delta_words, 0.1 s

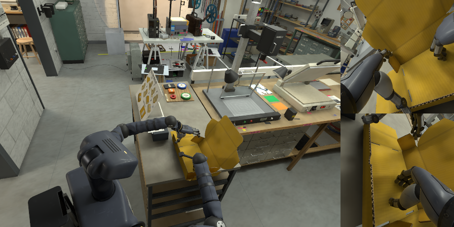R 233 982 704, 0 100 0, 34 0 94, 43, tips 15 18 125, 21 76 125, 4 76 125, -12 76 122, -28 79 110. L 186 923 858, 12 99 3, -94 13 -30, 96, tips 15 35 107, 21 -127 109, 4 -129 109, -12 -126 109, -29 -121 89. Base. Camera 1860, 5 63 77, 100 -8 0

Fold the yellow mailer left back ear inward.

R down 6 open 2t500498500i500500500r500500500l500499500 L left 2 up 1 tipaway 0t500496503i500500500m500501500r500501501l500500501 B500500500
